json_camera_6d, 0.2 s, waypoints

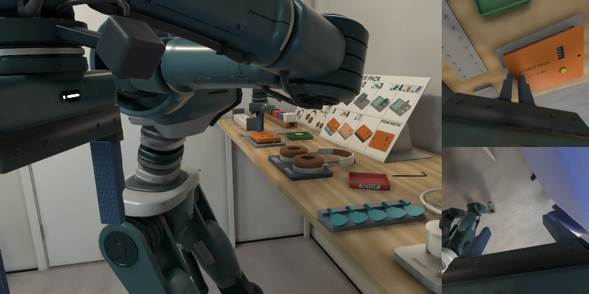R -113 71 251, 4 97 24, -28 25 -93, 110. L 173 -80 1523, 4 97 25, -42 24 -88, 13. Base. Camera 1200, -4 -97 -24
{"right": {"position": [-0.113, 0.071, 0.251], "rotation": [0.960, 0.026, -0.278, -0.276, 0.247, -0.929], "gripper": 0.110}, "left": {"position": [0.173, -0.080, 1.523], "rotation": [0.908, 0.067, -0.414, -0.418, 0.241, -0.876], "gripper": 0.013}, "base": [0.000, 0.000, 0.000]}

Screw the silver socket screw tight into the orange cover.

{"right": {"position": [-0.113, 0.070, 0.251], "rotation": [0.960, 0.026, -0.278, -0.276, 0.247, -0.929], "gripper": 0.110}, "left": {"position": [0.173, -0.080, 1.524], "rotation": [0.993, -0.065, 0.098, 0.111, 0.239, -0.965], "gripper": 0.013}, "base": [0.000, 0.000, 0.000]}
